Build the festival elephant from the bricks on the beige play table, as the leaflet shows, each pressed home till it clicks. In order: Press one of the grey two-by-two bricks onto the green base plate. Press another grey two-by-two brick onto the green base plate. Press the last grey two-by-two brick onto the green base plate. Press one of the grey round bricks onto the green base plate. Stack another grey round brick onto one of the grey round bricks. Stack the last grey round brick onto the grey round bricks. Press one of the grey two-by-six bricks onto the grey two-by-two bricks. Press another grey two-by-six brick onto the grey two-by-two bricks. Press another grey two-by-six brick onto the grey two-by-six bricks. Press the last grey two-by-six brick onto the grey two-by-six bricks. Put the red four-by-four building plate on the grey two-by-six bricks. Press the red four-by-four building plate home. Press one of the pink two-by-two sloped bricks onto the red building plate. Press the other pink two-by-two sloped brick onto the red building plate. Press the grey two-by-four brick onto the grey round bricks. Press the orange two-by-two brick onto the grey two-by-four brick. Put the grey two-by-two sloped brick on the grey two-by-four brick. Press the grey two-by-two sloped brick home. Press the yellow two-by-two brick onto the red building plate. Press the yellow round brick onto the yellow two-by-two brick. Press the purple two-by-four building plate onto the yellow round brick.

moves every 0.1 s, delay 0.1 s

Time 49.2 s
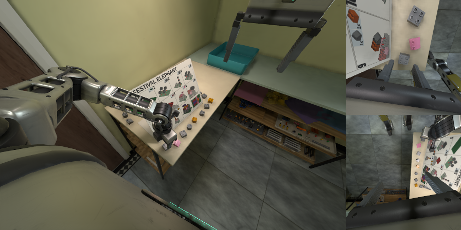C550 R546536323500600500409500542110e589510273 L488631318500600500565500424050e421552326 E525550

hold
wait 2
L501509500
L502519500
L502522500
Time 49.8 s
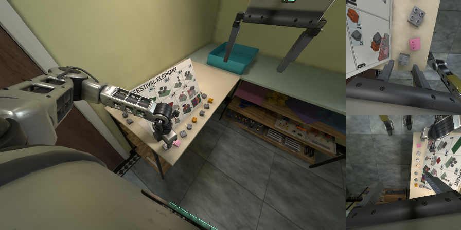C550 R546536323500600500409500542110e589510273 L489633318500600500565500424050e422553326 E525550

L502520500
L501514501
L499508501
hold
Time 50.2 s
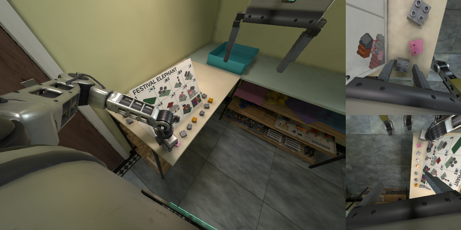C550 R546536323500600500409500542110e589510273 L489640318500600500565500424050e424557325 E525550

L500501500
L500500500500500500460
L500500500500500500460
L500500500500500500468
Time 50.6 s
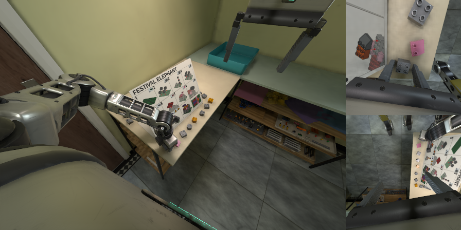C550 R546536323500600500409500542110e589510273 L489641318500600500565500424031e424557325 E525550

hold
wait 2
L500486500
L500471501
L497457503
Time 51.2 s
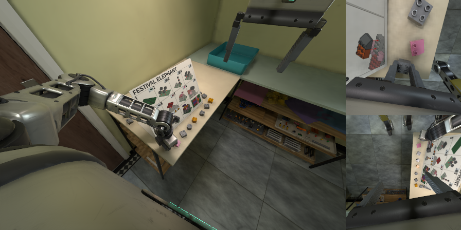C550 R546536323500600500409500542110e589510273 L489637318500600500565500424031e422554326 E525550

L494449503500499500500
L492445505
L493445507500499500500e487470501
L494445508500498500500e489472500
